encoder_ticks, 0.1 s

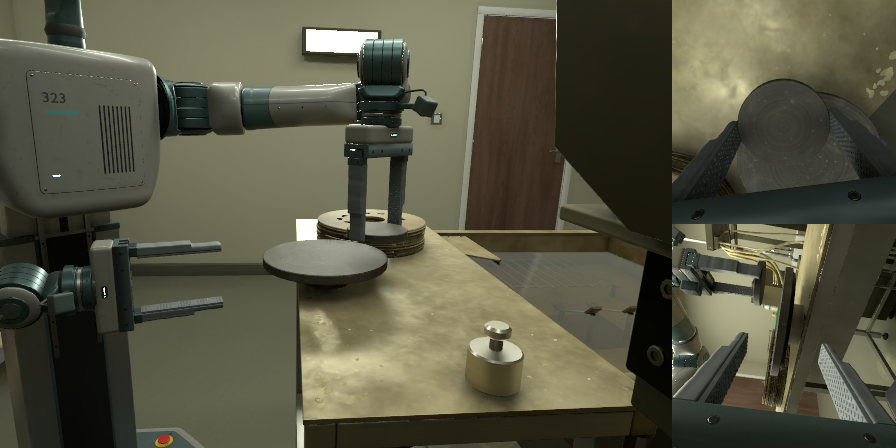R joints 3 32 -41 136 -139 25 -101, 427 41 37, 47 88 0, 0 0 -100, 81. L joints 94 45 -85 105 94 -97 60, 594 247 109, 1 0 -100, 0 -100 0, 99. Torso joints 686. Camera 988 -344 272, -62 76 -22, 77 64 2
2087,2409,1581,3600,462,2328,894,81,3118,2561,1079,3241,3121,949,2733,99,686

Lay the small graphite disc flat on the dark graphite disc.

2086,2410,1579,3597,463,2323,891,81,3117,2576,1077,3317,3132,957,2794,88,689
